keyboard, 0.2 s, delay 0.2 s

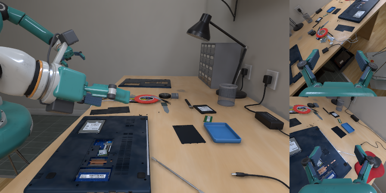R -73 122 373, 67 42 61, 74 -29 -61, 89. L -388 104 1004, 70 46 -55, -70 32 -63, 96. Camera 300, 0 29 96, 100 0 0

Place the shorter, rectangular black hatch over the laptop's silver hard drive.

R> d48 f1 s13 k2 e7 l2
